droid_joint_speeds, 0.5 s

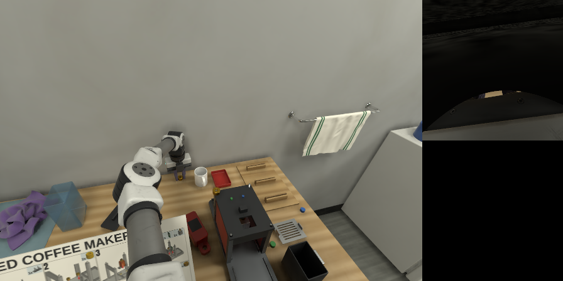R joints -17 92 120 44 67 71 150, 924 -25 15, 0 0 -100, 12 -99 0, 25. Torso joints 670. Base. Camera 256 -21 679, 80 -19 -57, -23 -97 0

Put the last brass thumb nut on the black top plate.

[-0.03, 0.08, -0.03, 0.06, -0.01, 0.05, -0.02, 0.99, 0.000, 0.000, 0.000, 0.000]
